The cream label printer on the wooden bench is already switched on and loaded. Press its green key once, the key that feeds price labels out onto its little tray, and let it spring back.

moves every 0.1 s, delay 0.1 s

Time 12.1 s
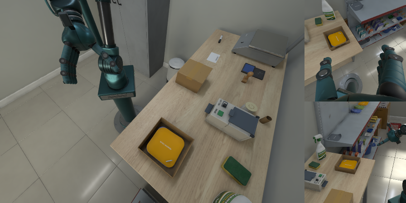C558 R448567320528568433410495457126t500424645i535574647m512574647r488574647l465574647

hold
R505502497501497500500
R512505491502493499500
R520508486502489499500
R527510482502486499500
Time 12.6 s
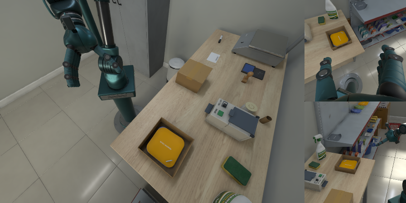C558 R452568317533569436413497451126t500424645i535574647m512574647r488574647l465574647

R534511480502483498500
R539512479503481498500
R545512481502481499500
R550512484500481500500
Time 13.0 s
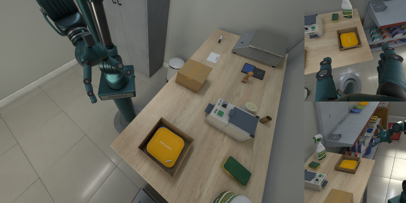C558 R467573309549571449428500431126t500424645i535574647m512574647r488574647l465574647

R552511487499481501500
R553510490498482502500
R555509492497484503500
R556508493496485504500
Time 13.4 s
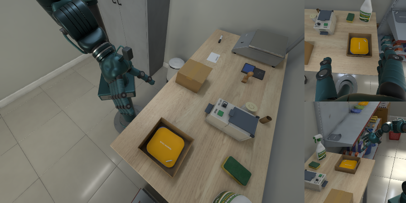C558 R490578305558572462449497414126t500424645i535574647m512574647r488574647l465574647

R556507494495485505500
R555507495494486505500
R555508495493487505500
R555508496493488505500
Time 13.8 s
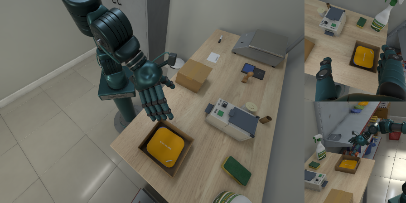C558 R514581302560574470469487406126t500424645i535574647m512574647r488574647l465574647

R556509496492488506500
R555510496492489506500
R556512496492490506500
R554513497492491505500
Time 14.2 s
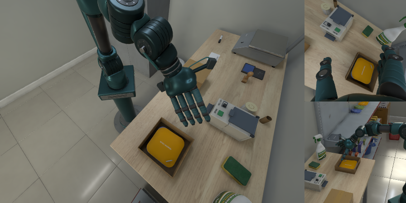C558 R538585301557577472487475404126t500424645i535574647m512574647r488574647l465574647

R554515497492491505500
R553516497492491505500
R551518498492492504500
R546518499493493503500
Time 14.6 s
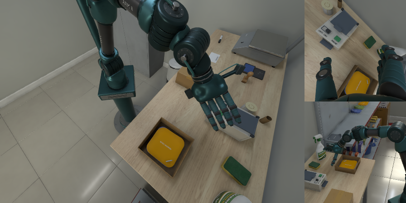C558 R561592300555578471503463407126t500424645i535574647m512574647r488574647l465574647

R538517499494495503500
R531515499495496502500
R520509500497497501500
R508503500
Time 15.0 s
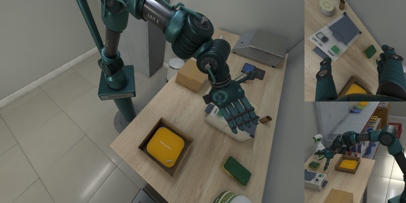C558 R577599299554578469511456411126t500424645i535574647m512574647r488574647l465574647

R502500499
hold
hold
R503503498
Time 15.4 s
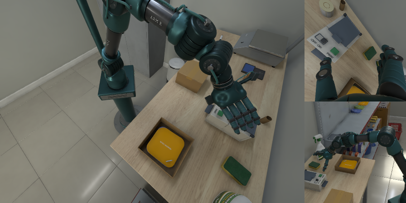C558 R578599299554578469512456411126t500424645i535574647m512574647r488574647l465574647

R509508495
R514514492
R517518490
R515518491499500500500
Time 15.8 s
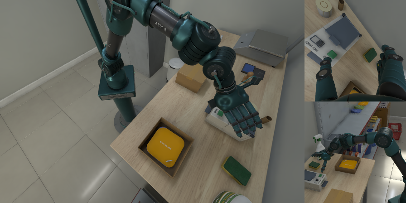C558 R582603297554578469512456411126t500424645i535574647m512574647r488574647l465574647

R512518494
R507515497
R503512498
R500509499
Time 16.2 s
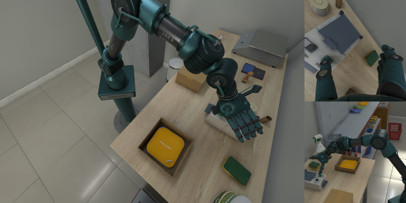C558 R587611294554578468512455411126t500424645i535574647m512574647r488574647l465574647

R499506500
R499504500
hold
hold
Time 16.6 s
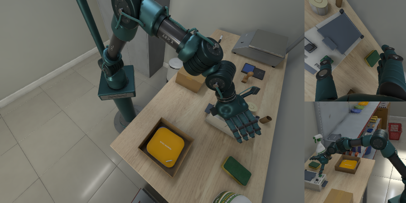C558 R586612294554578468511456411126t500425645i535574647m512574647r488574647l465574647

R500494500
R499484501t500498499
R495470503
R490462506t500499500
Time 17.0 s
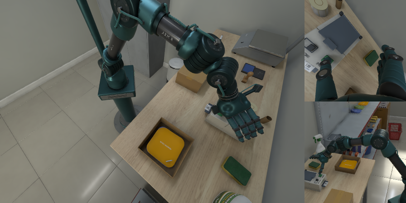C558 R586608294554578468512456411126t500424644i535574647m512574647r488574647l465574647

R481458511
R473461516
R468465520t500501500
R467471520
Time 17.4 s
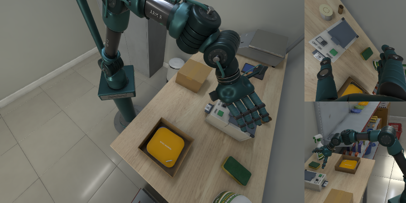C558 R577591300554578468512455411126t500423644i535574647m512574647r488574647l465574647

R472479517
R480487512
R490495506
hold
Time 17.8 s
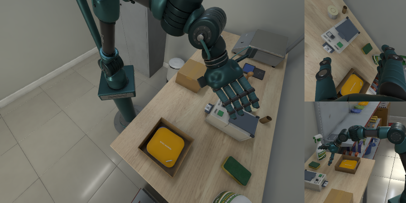C558 R566583306554577468511455411126t500424644i535574647m512574647r488574647l465574647

R500500500
hold
hold
hold
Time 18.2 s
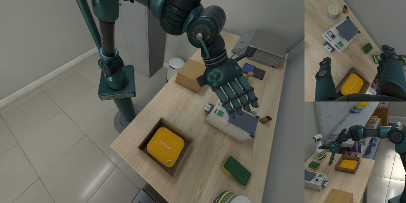C558 R566582306554578468512455411126t500424644i535574647m512574647r488574647l465574647

hold
hold
hold
hold
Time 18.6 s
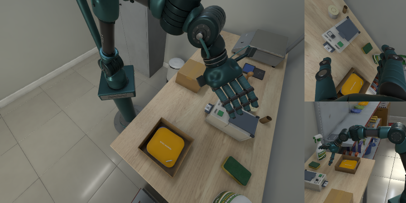C558 R566582306554578468512455411126t500424644i535574647m512574647r488574647l465574647

hold
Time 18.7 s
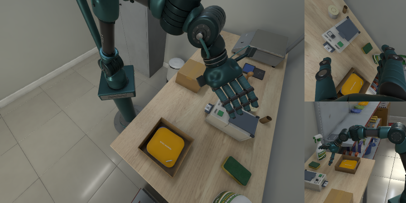C558 R566582306554578468512455411126t500424644i535574647m512574647r488574647l465574647

hold
hold
hold
hold
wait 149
done
